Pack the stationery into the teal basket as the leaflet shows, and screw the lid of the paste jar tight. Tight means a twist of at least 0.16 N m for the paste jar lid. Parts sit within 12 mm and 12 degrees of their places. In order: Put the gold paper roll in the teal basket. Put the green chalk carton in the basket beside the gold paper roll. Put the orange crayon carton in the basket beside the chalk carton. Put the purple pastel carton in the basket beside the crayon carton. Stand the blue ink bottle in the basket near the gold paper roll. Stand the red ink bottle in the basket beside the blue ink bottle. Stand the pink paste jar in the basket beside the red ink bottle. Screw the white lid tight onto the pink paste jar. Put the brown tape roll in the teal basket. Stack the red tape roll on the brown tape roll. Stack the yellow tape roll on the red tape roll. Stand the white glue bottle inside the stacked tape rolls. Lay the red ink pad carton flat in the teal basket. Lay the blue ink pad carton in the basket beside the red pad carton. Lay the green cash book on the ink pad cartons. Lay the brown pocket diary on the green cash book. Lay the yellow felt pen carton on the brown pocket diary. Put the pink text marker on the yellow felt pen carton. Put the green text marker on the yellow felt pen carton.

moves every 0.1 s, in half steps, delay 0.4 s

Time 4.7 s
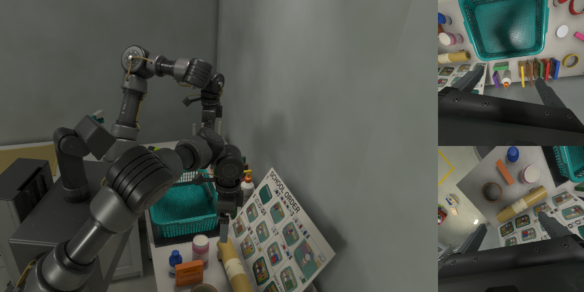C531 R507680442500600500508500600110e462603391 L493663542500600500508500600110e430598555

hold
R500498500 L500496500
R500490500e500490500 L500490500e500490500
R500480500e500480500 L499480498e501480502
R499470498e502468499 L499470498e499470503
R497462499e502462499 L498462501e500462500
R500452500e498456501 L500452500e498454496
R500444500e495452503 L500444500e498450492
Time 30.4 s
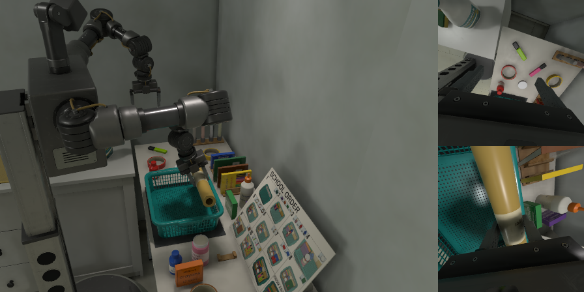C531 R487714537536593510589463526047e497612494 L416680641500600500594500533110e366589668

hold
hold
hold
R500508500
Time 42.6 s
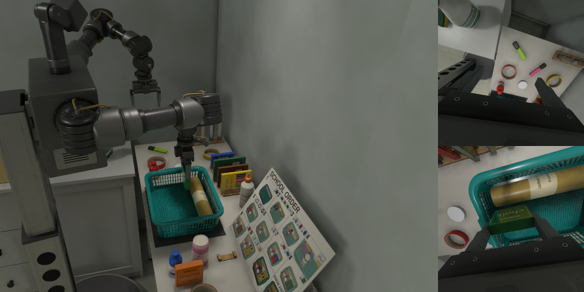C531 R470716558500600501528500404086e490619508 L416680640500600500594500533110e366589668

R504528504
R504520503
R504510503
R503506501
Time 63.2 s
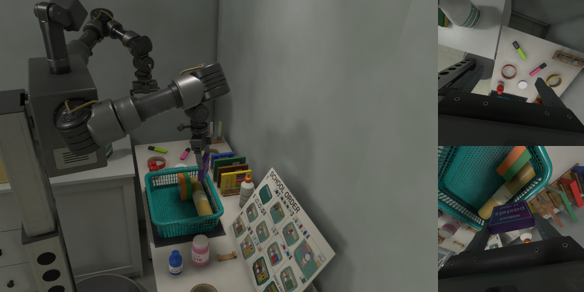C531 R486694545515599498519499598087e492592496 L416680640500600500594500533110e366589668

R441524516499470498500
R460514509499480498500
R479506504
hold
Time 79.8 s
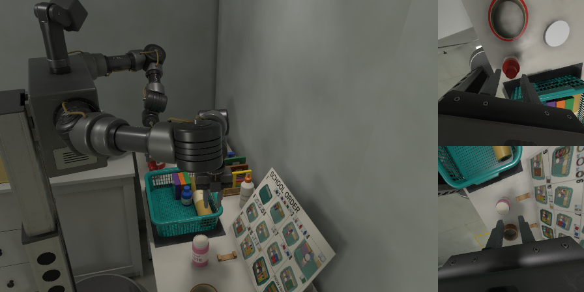C531 R498686470500600500599500516031e488597414 L430723588500600500597500477042e427621638

L500500500
hold
hold
L498500501500500500471
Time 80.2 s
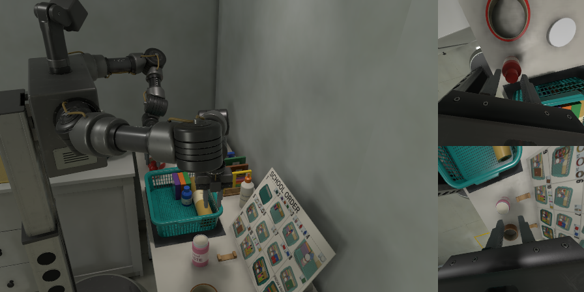C531 R498686470500600500599500516031e488597414 L430728588500600500597500476042e427624638

hold
hold
hold
hold
hold
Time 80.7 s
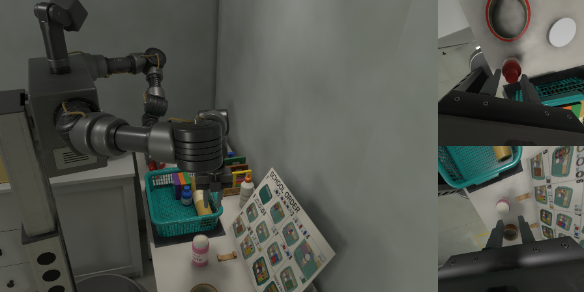C531 R498686470500600500599500516031e488597414 L430728588500600500597500476042e427624638

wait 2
L500494500
L500484500
L500462500
L500438500
L503412496e502418495
L510398488e503400487
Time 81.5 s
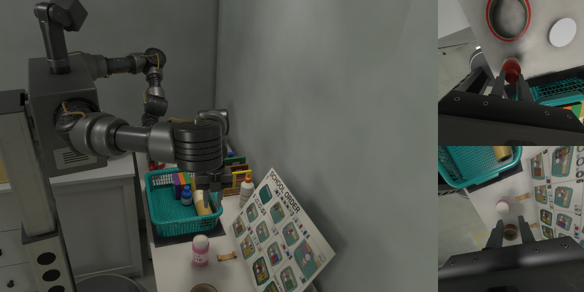C531 R498686470500600500599500516031e488597414 L430728588500600500597500476024e427623638

L523398466
L537416441
L550446417
L558474401
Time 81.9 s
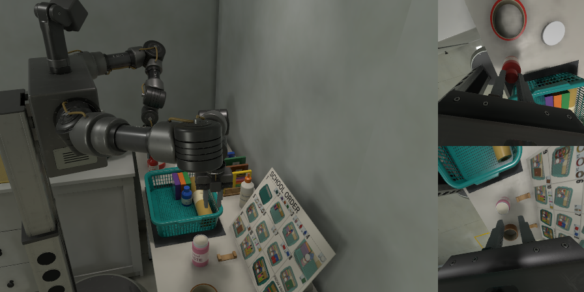C531 R498686470500600500599500516031e488597414 L430716588500600500597500476024e427613638

L563492394
L566498395e546500400
L567498394e541502394
L566498395e533504398
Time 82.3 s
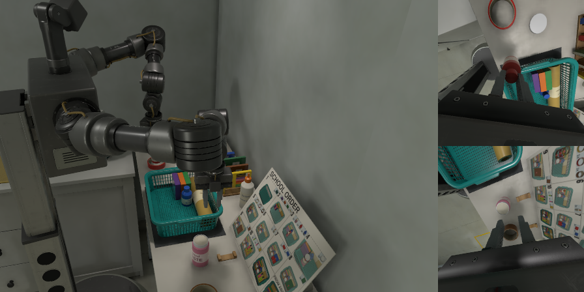C531 R498686470500600500599500516031e488597414 L437699577500600500597500476024e432597628

L558504403e526510406
L549510419499498498500
L532520448
L515524477
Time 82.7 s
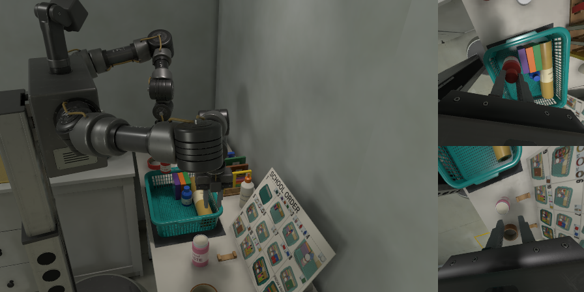C531 R498686470500600500599500516031e488597414 L450698556499600500597501476024e442597607

L503518496
hold
hold
hold
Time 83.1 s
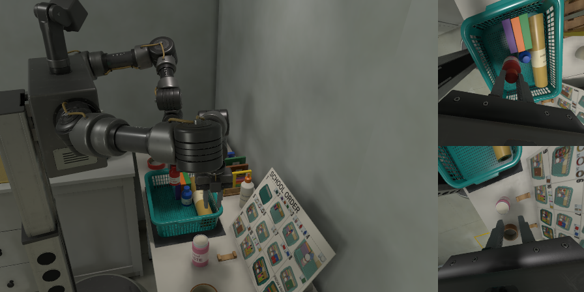C531 R498686470500600500599500516031e488597414 L459699540500600500597500476024e446600590

hold
L500508500
L498516501
L496532500
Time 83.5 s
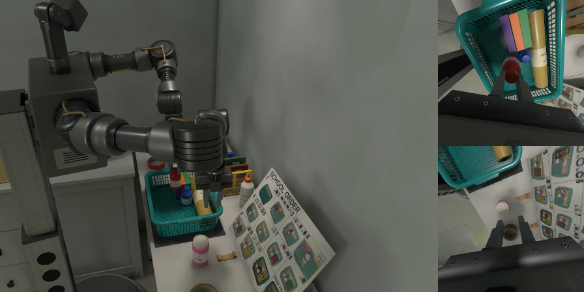C531 R498686470500600500599500516031e488597414 L460702538500600500597500477024e446602590

L496544500
L497554499
L497558499
L497556499
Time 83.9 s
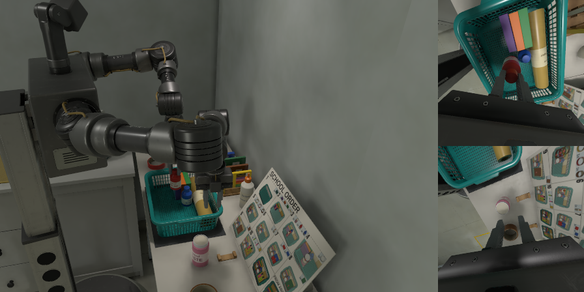C531 R498686470500600500599500516031e488597414 L460703538500600500597500477024e447604589

L496550500
L500542500e499548503
L500534500e497554508
L502524499e497548508
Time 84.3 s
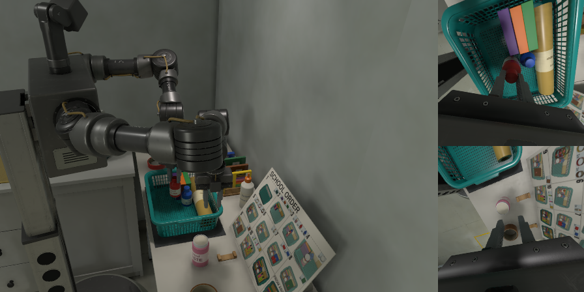C531 R498686470500600500599500516031e488597414 L460714538500600500597500477024e448612588

L502518499e497534504
L500512500
L497506499
L497504499
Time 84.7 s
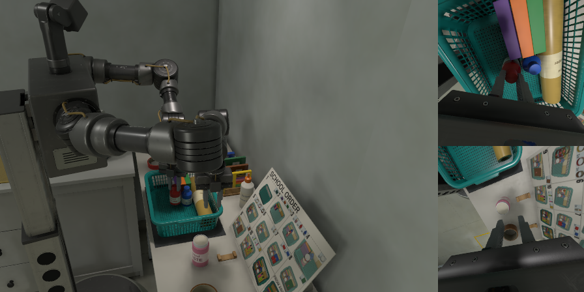C531 R498686470500600500599500516031e488597414 L460723538500600500597500477024e448622588

hold
hold
L500502500500500500514
L500502500500500500507
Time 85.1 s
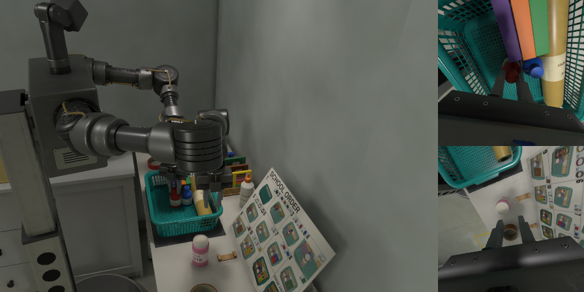C531 R498686470500600500599500516031e488597414 L460726538500600500597500477024e447627589

hold
hold
hold
hold
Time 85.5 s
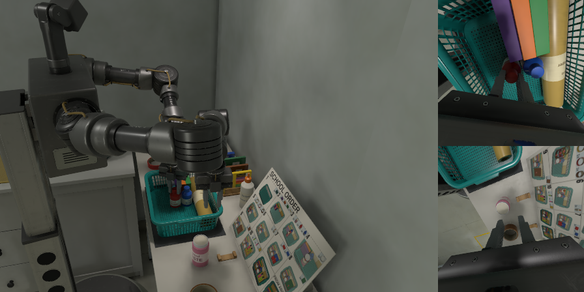C531 R498686470500600500599500516031e488597414 L460726538500600500597500477025e447627589

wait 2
R492514497500498500540 L500492500
R483532493500494500540 L500480500
R469562487500488500540 L500458500
R460588482500486500535 L498440505
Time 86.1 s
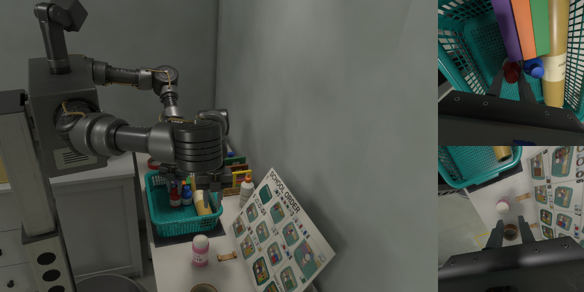C531 R498686470500600500599500516031e488597414 L460727538500600500597500477031e447627589

R461602480500488500500e506558495 L490436539501492502500
R471598483502490499500e505554502 L482444574499482503500
R484572495e504540500 L474456607498476501500
R493544504 L468464622500472500500
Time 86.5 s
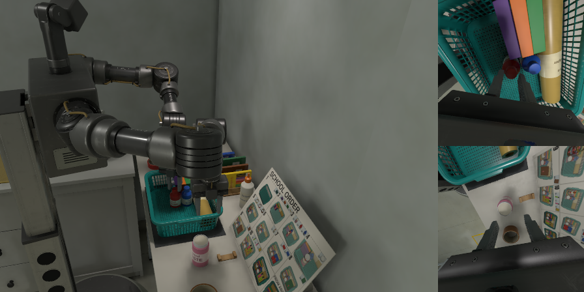C531 R495692469500600500598500520055e489601413 L460723538500600500597500477031e447624589

R498518505 L464464628500472500500
R498508501 L462462629501472502500
R499500498 L464462624501472502500e434464614
L464464624501470502500e426464610
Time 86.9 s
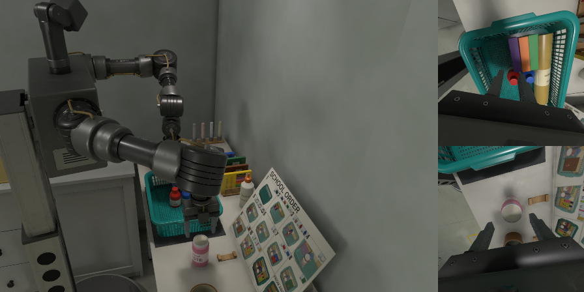C531 R489712466500600501596500527075e490612413 L456710553500600500599500489031e445615604

L466468623501472502500e416468608
L466468627500472500500e406472602
L465468630500472500500e398474595
L467464629501472502500e396472582
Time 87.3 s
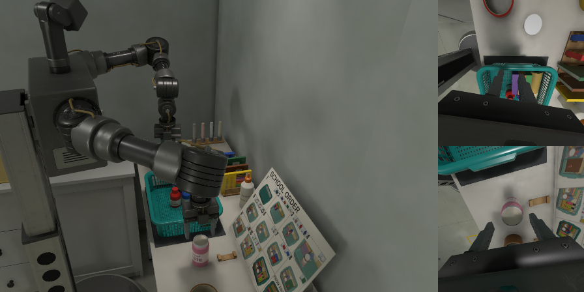C531 R489714466500600501596500527075e491614413 L449703576500600500600500506031e433609629

L468462626501472502500e394468570
L471460625501472502500e397458554
L473462615500474500500e402466545
L474466603500476500500e414478535
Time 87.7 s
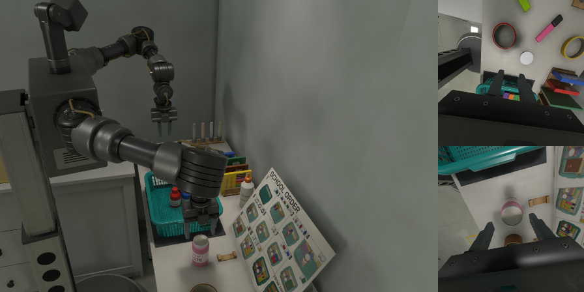C531 R489714466500600501596500527075e490614413 L443697602500600500596500526031e414603650

L478476576500482500500
L483486551503488501500
L492494524
hold
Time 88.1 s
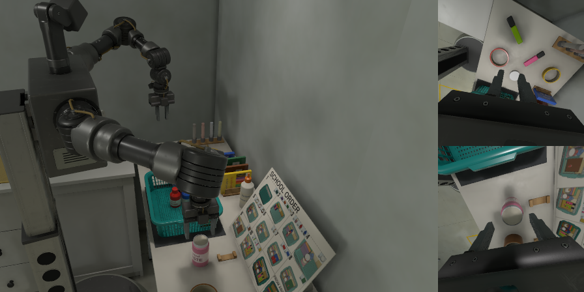C531 R489714466500600501596500527075e490614413 L436688629500600499589500546031e393596662

hold
L502500499500500500500
L500500500
R500502500
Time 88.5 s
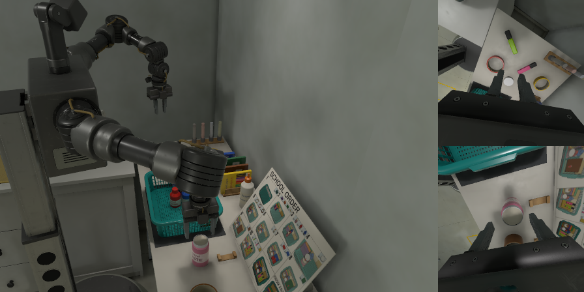C531 R488714466500600501596500527075e490614413 L433685639500600500585500553031e383595666

R502508499
R504520498e502522499
R504532498e501534502 Le500500500
R502542499
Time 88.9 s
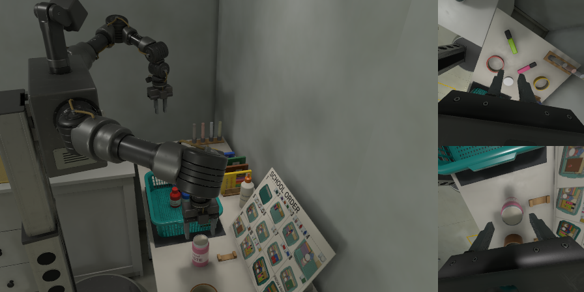C531 R489714466500600501596500527075e490614413 L433685639500600500585500553031e383595666

R501548502
R499546503
R499538503
R499526503
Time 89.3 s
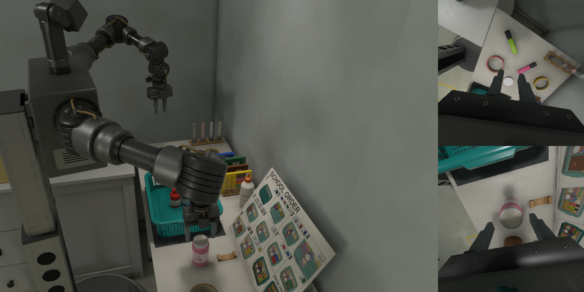C531 R489719466500600501596500527075e491618413 L433685639500600500585500553031e383595666

R500514500
R500506500500500500500
hold
hold
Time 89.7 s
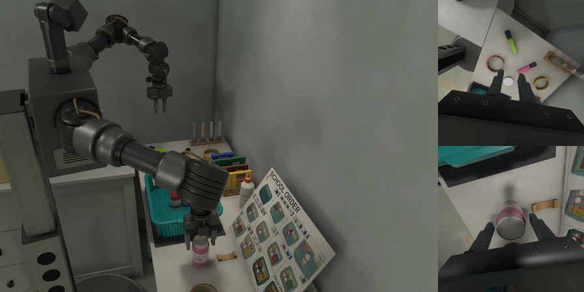C531 R489727466500600501596500527075e491623415 L433685639500600500585500553031e383595666

hold
R500500500500500500471
hold
hold
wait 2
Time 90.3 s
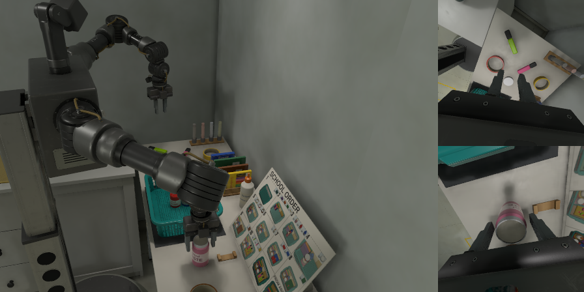C531 R489729466500600500596500527075e492625416 L433685639500600500585500553031e383595666

hold
hold
hold
R499492498
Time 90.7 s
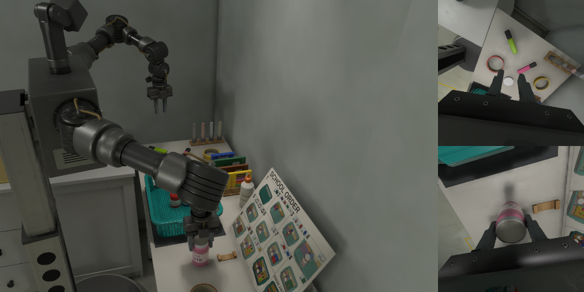C531 R489729466500600500596500527057e492625416 L433685639500600500585500553031e383595666

R499480498
R500458500
R498438501
R497414504500498500500
R492400511500496500500e498440496 Le498500501
R481404532498486501500e512438523
R465420556498476501500e526444556
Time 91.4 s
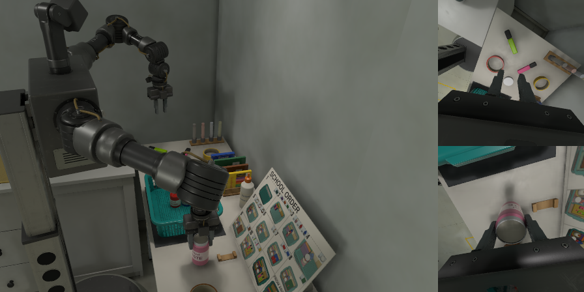C531 R489725466500600501596500527057e491623415 L433685639500600500585500553031e383595666

R451444581498464501500
R441470595500458500500
R434490605500454500500
R433496606500454500500e537492656
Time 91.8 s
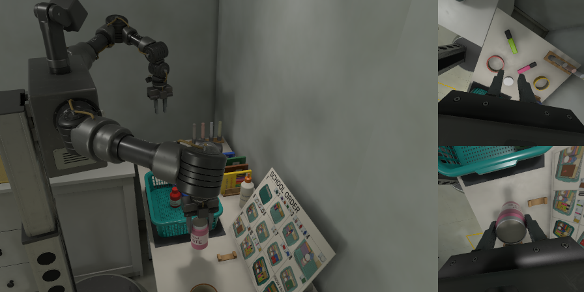C531 R487707469500600501595500531057e491612414 L433685638500600500585500553031e383595666

R433496606500454500500e522490666
R430492605501454502500e505476665
R429492603501454502500e489468665
R431494598500456500500e478476655
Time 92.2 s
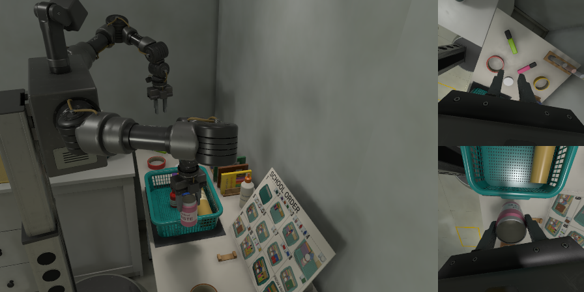C531 R476699487500600500583500556057e499606437 L433685639500600500585500553031e383595666

R434496596500456500500e470490639
R437496597500456500500e465498625
R443504592501460502500e461506609
R452514578503466501500
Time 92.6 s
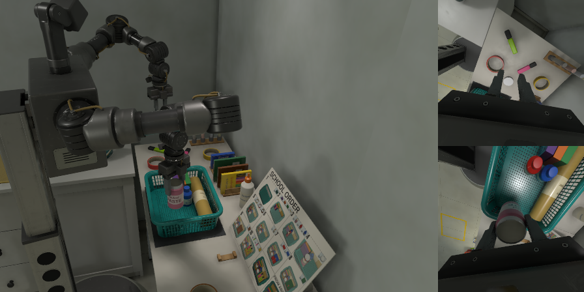C531 R462699508500600500560500580057e501602471 L433685639500600500585500553031e383595666

R471524548502478499500
R487526522
R499518503500498500500
hold
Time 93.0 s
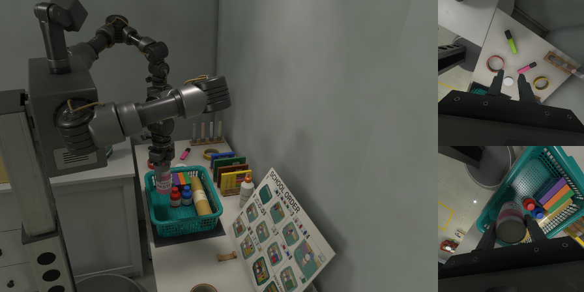C531 R449699528500600499534501594057e494601498 L433685639500600500585500553031e383595666

hold
hold
hold
R501506502
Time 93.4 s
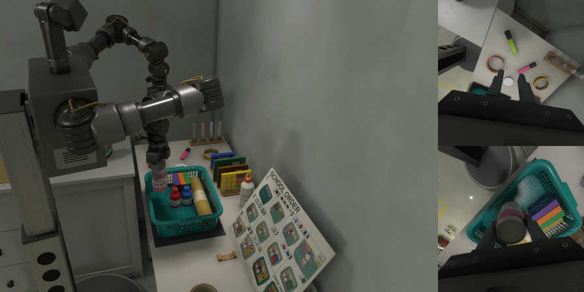C531 R445704534500600500524500597057e491606506 L433685639500600500585500553031e383595666

R503516501
R504532498
R505542497
R504550500
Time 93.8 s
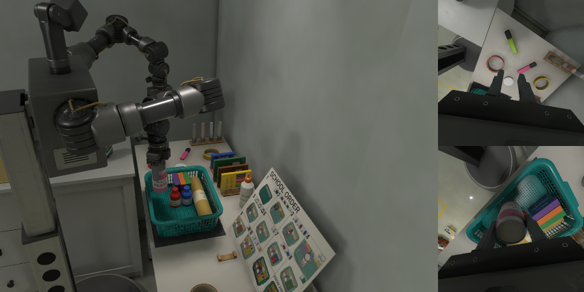C531 R446704534500600500524500597057e491606506 L433685639500600500585500553031e383595666

R503554501
R501554502
R499550503
R499540503
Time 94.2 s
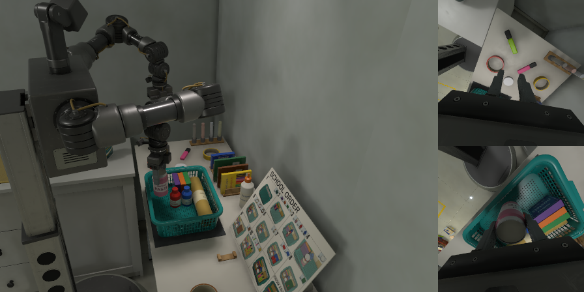C531 R446708534500600500524500597057e491612506 L433685639500600500585500553031e383595666

R500530500
R499522498
R501518497
R500510500
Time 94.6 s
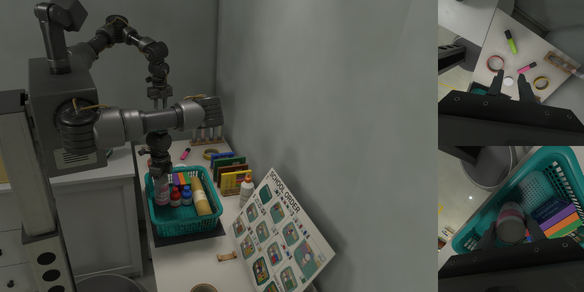C531 R447721535500600499524501597057e491622506 L433685639500600500585500553031e383595666

R500504500
R498500501
hold
hold
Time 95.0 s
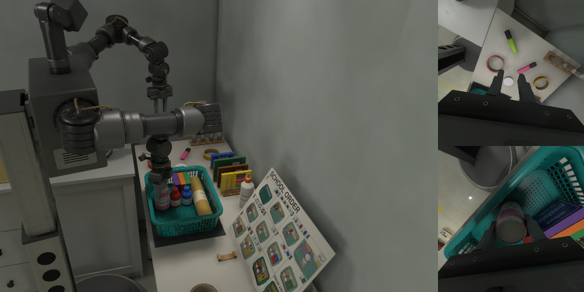C531 R447726535500600500524500597057e491627506 L433685639500600500585500553031e383595666

hold
R500500500500500500514
R500500500500500500509
hold
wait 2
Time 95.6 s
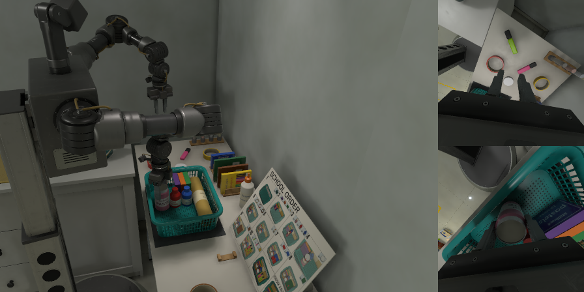C531 R447727535500600500524500597057e491628506 L433685639500600500585500553031e383595666

hold
hold
hold
R500492500 L504512491500498500540
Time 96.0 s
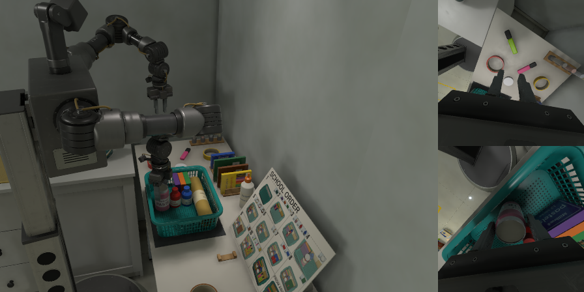C531 R447727535500600500524500597066e491628506 L433685639500600500585500553031e383595666

R500482500 L511530478500496500540
R499464498e504462503 L527556461500492500540
R502446495501502502500 L544576449500488500534
R512428483501506502500 L552592435500486500500
R524420468500514500500 L554600425500484500500
R544426442500524500500 L557604422501484497500e594568448
R559440423500534500500 L560600425501484497500
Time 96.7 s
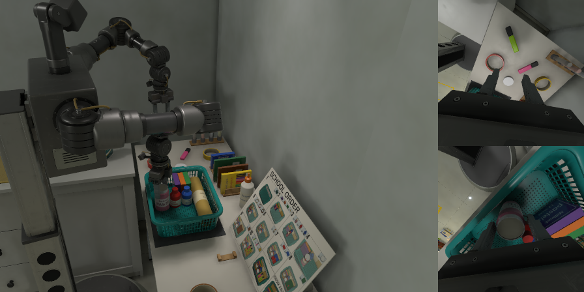C531 R447725535500600500524500597066e491625506 L434689636500600500584500554049e389598664

R569454411500538500500 L561596431501484497500
R571462410500540500500 L559588439499486498500
R571464410498542501500e519460360 L543568456499490498500
R569466411498542501500e508462357 L524544472499494498500
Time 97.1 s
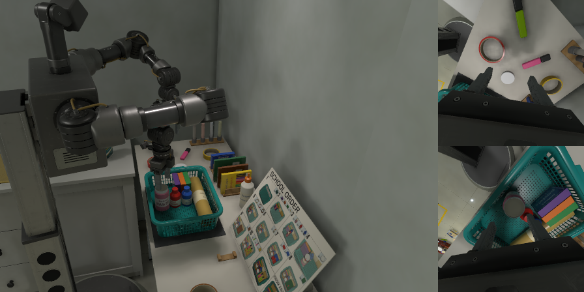C531 R450710531500600500530500595066e495611498 L445708623499600500578501563076e408611656

R567466412500540500500e495468357 L509520487
R568464409500542500500 L500508496502498499500
R570466408498542501500
R574468407498542501500 L500498500500500500500
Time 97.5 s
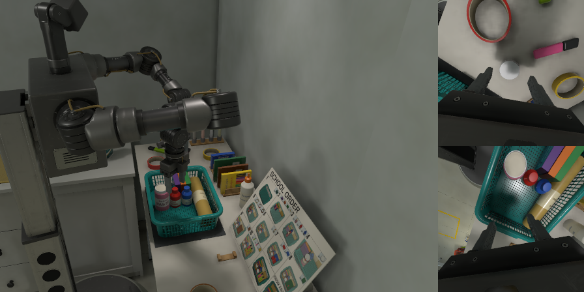C531 R466700510500600501558500581066e501602470 L458729609499600500571501571076e421625644

R571468415500538500500
R562468428499532498500
R545474448497524499500e472486440
R530482467497514499500
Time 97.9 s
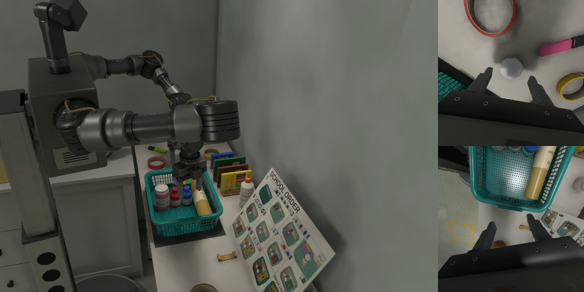C531 R480693492499600501579500561066e499597440 L458732607500600500569500572076e423628642

R515490486
R505496497500502500500
hold
R500500500
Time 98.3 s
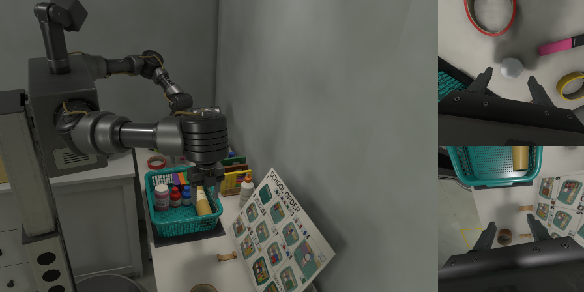C531 R493687477499600501591500541066e491595420 L459731607500600500570500572076e423628642

hold
L500504500
L499508498
L499518498
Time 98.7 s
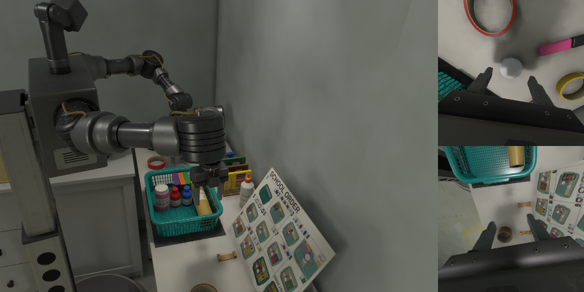C531 R495686475499600501592500538066e490595418 L459732607500600500570500572076e423628642

L502528499
L502534499
L500536500
L496536500
L496532500
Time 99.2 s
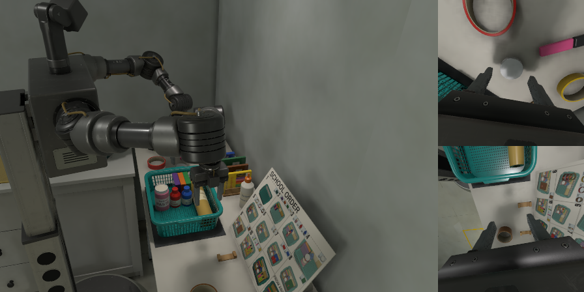C531 R495686475499600501592500538066e490595418 L459733607500600500569500572076e423629642

L498524501
L500514500
L500506500
L500502500
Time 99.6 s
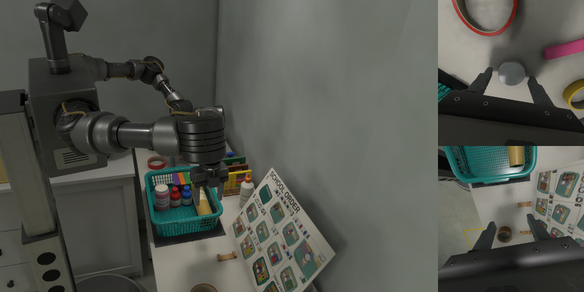C531 R495686475499600501592500538066e490595418 L459740607500600500569500572076e423634640

hold
hold
L500500500500500500471
hold
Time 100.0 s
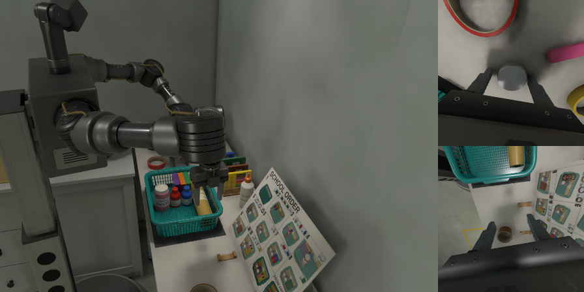C531 R495686475499600501592500538066e490595418 L458744607500600500570500572076e423637640

L500500500
hold
hold
hold
hold
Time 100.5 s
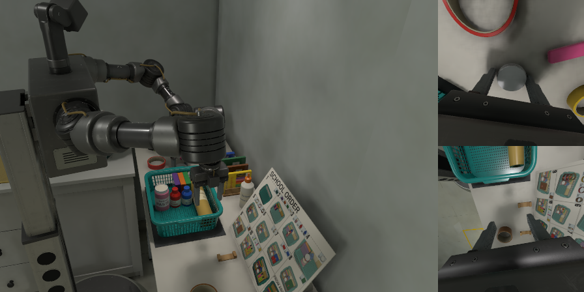C531 R495686475499600501592500538066e490595418 L458744607500600500569500572058e423637640

hold
L500494500
L501484502e500482504
L501464502e500466509
L500442500
L500422496
L498406487
